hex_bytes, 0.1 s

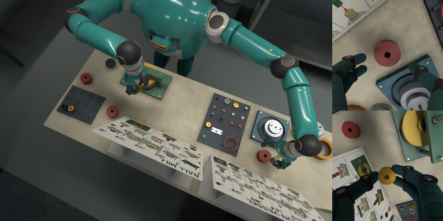R -111 705 356, 0 100 1, 65 0 76, 21, tips 0 -23 145, 12 15 147, -12 15 146. L 466 852 101, 0 100 0, -51 0 86, 73, tips 0 45 145, 12 -45 146, -12 -45 146. Base. Camera 917, 0 94 34, 100 0 0

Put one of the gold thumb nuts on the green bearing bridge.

7D58D57EB8118077D5F358008008008008008008008008008008008008008008006A9800800800800800800800800800800800800
